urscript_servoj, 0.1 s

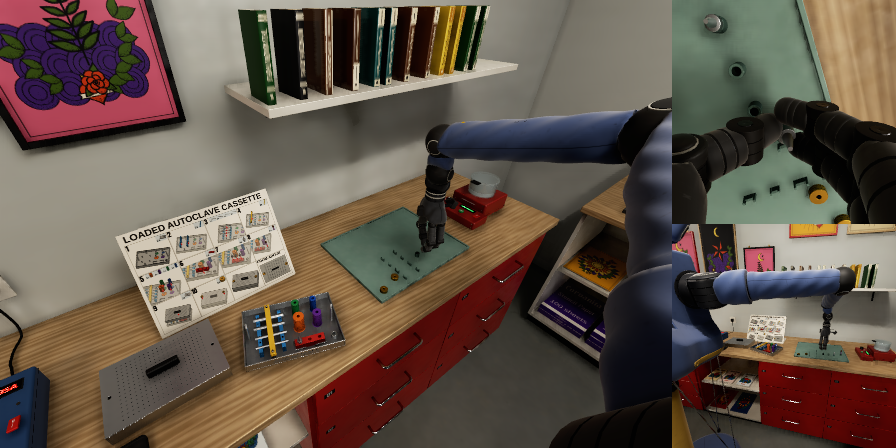R joints 105 64 -123 85 -73 9 -58, 737 -657 87, -4 0 -100, -98 21 4, 0, tips 0 -13 175, 15 2 174, -15 14 178. Torso joints 783. Base. Camera 137 -47 754, 74 -34 -59, -42 -91 0
servoj([1.8324, 1.1093, -2.1439, 1.4751, -1.2806, 0.1527, -1.0057])
rq_move(255)
set_thumb([0.000, -0.013, 0.175])
set_index([0.015, 0.002, 0.174])
set_middle([-0.015, 0.014, 0.178])
set_torso([0.783])
set_base([0.000, 0.000, 0.0000])

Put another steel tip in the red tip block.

servoj([1.8624, 1.1455, -2.1503, 1.6496, -1.2892, 0.1139, -0.8764])
set_thumb([0.000, -0.004, 0.171])
set_index([0.015, 0.001, 0.173])
set_middle([-0.015, 0.001, 0.173])
set_base([0.000, 0.000, 0.0004])
